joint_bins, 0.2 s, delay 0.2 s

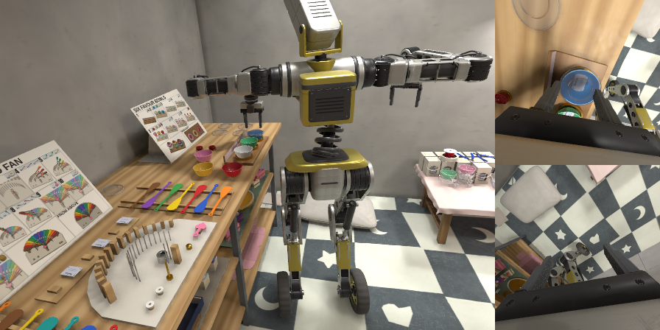R joints 96 105 -90 128 -88 95 -120, 265 -420 167, 0 0 -100, -60 -80 0, 95. L joints 80 70 -90 123 -99 84 43, 356 275 89, 0 0 -100, -19 -98 0, 62. Torso joints 380. Base. Camera -1094 213 552, 90 7 -43, 3 -100 -9

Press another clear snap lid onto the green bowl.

128 128 128 128 128 128 128 219 126 116 130 88 130 125 95 159 128 128 128 128
